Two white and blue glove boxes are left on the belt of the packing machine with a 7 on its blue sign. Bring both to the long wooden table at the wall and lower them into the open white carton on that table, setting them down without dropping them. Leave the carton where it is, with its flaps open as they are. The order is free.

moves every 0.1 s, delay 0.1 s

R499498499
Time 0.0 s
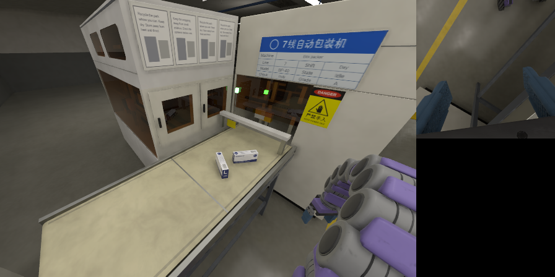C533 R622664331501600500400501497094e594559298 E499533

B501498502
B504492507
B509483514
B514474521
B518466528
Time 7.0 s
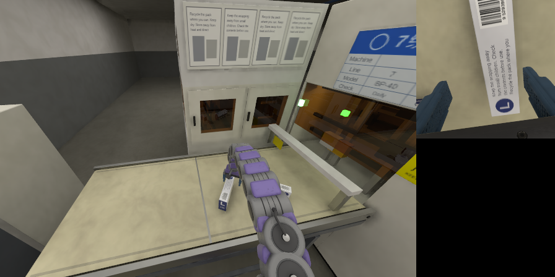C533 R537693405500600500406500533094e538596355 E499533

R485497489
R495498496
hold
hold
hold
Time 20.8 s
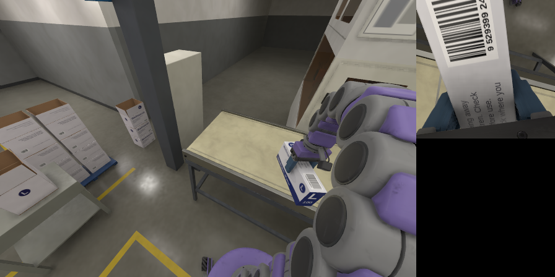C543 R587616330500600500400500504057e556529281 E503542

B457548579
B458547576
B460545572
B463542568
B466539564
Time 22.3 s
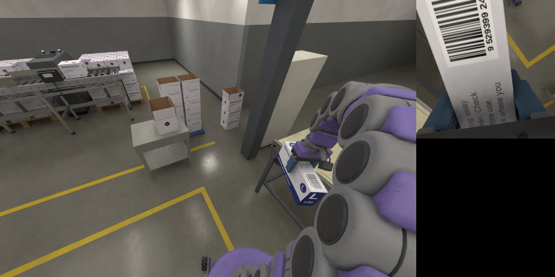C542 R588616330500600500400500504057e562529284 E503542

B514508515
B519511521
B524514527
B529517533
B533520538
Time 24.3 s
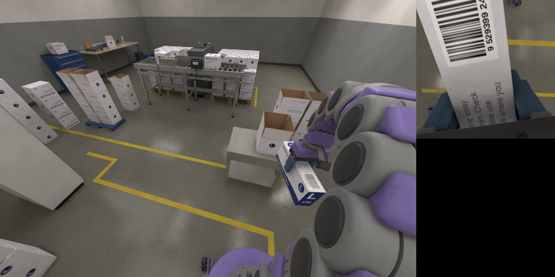C543 R586616330500600500400500504057e555529286 E503542

B558538568
B557537567
B554535564
B552533561
B548531557
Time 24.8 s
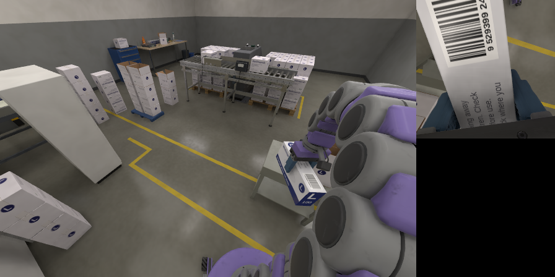C543 R586616330500600500400500504057e557529285 E503542

B545529553
B541526548
B537523543
B532520538
B529517533
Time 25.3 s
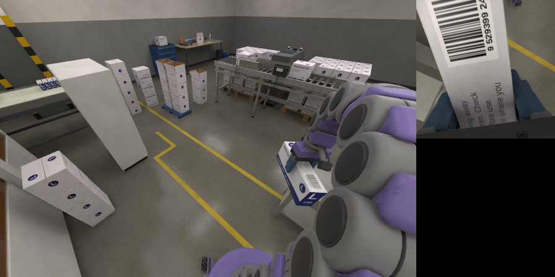C543 R587616329500600500400500504057e559529284 E503542

B524514527
B518511522
B513508516
B508504509
B504501503
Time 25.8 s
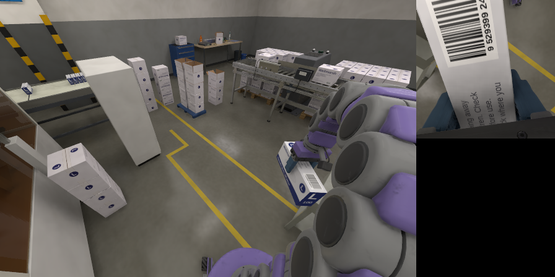C543 R587616330500600500400500504057e561529282 E503542

B502500501
B504500501
B508499501
B512499502
B515499503
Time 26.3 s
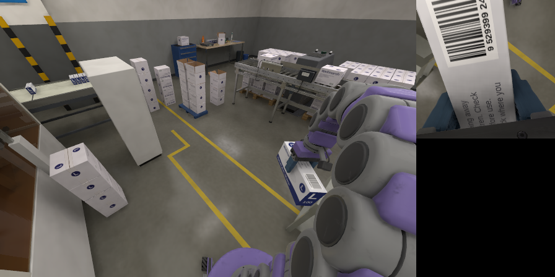C543 R587616330500600500400500504057e561529284 E503542

B518499504
B522498504
B526497505
B528497506
B531497506
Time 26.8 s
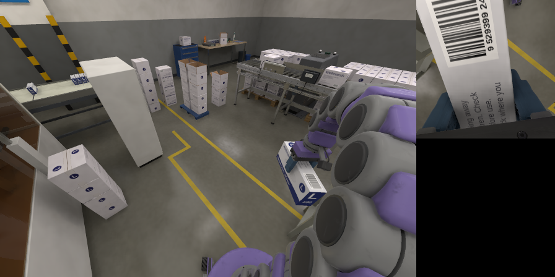C543 R587616330500600500400500504057e561529285 E503542

B534497507
B538497508
B541497508
B543496508
B546496509
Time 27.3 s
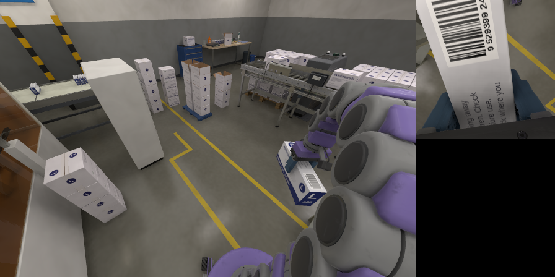C543 R587616330500600500400500504057e561529285 E503542

B549496510
B552496510
B554495511
B556495511
B558495511
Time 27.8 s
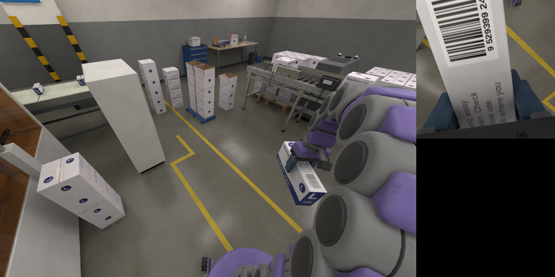C543 R587616330500600500400500504057e561529286 E503542

B561495512
B563495513
B564495513
B566494513
B568494514
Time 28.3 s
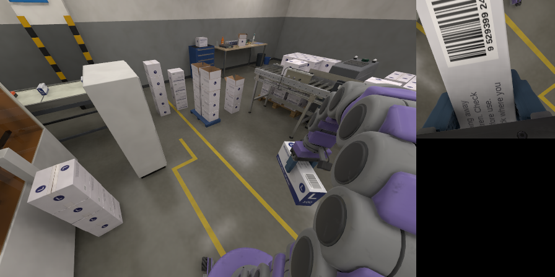C543 R587616330500600500400500504057e561529287 E503542

B570494514
B571494514
B572494514
B573494515
B575494515
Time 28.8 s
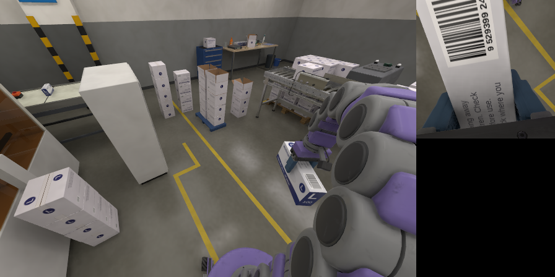C543 R587616330500600500400500504057e560529287 E503542

B576494515
B576494515
B575494515
B575494515
B577494515
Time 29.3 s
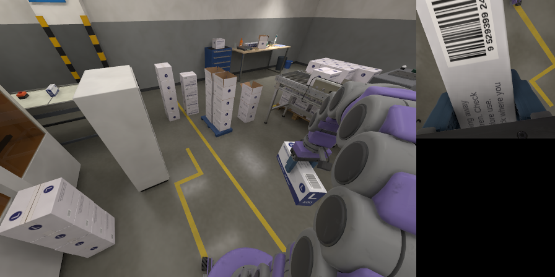C543 R587616330500600500400500504057e560529287 E503542

B577494515
B577494515
B577494515
B576494515
B575494515
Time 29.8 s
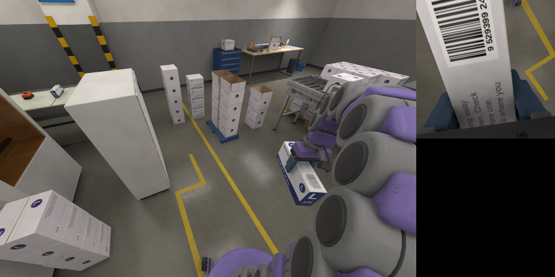C543 R587616330500600500400500504057e560529287 E503542

B574494515
B574494515
B573494515
B571494514
B571494514
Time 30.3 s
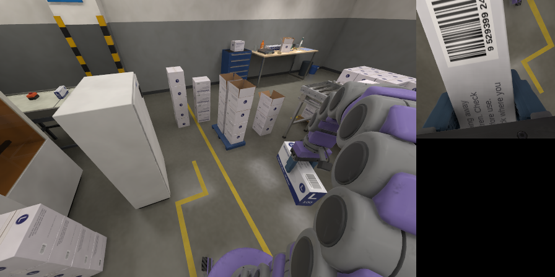C543 R587616330500600500400500504057e560529286 E503542

B569494514
B566495513
B565495513
B564495513
B562495512
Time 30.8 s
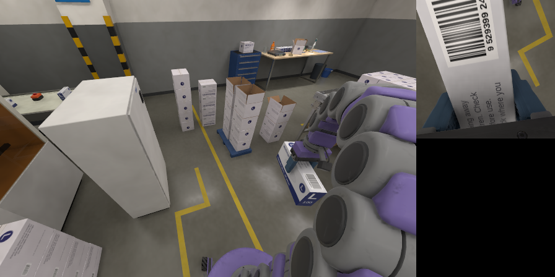C543 R587616330500600500400500504057e560529286 E503542

B559495512
B558495512
B555495511
B553495510
B550496510
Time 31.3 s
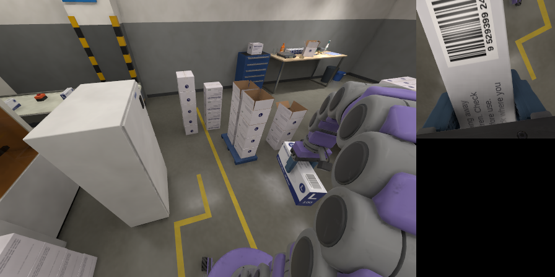C543 R587616330500600500400500504057e560529285 E503542

B548496510
B545496509
B542496508
B539497508
B536497507
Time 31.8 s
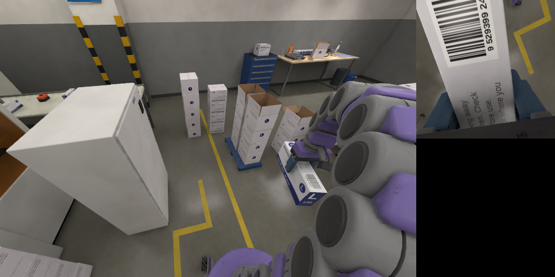C543 R587616330500600500400500504057e560529284 E503542

B533497506
B530497506
B527497506
B524498505
B520498504
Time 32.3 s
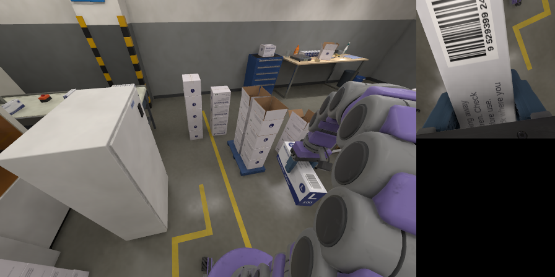C543 R587616330500600500400500504057e560529283 E503542

B517499503
B514499503
B511499502
B507499501
B504500501
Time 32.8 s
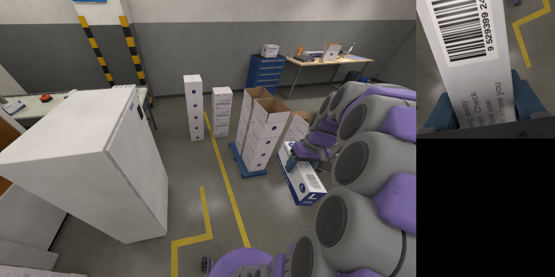C543 R587616330500600500400500504057e560529282 E503542

hold
hold
hold
hold
hold
B502500500
